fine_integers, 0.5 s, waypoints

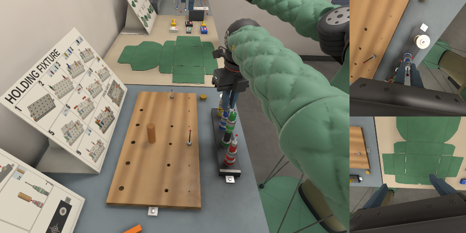R 528 -612 273, 0 0 -100, 0 -100 0, 110. L 523 -121 107, 0 0 -100, -100 -4 0, 13. Base. Camera 798 336 516, -17 -72 -67, -98 22 1
52788,-61202,27341,-31395,-1,36,11000,52258,-12077,10703,22615,-21791,6,1350,0,0,0

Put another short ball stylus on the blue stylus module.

52798,-61193,27340,-31389,-1,45,11000,52161,-11975,10266,7640,-30448,-37,0,3,1,-2
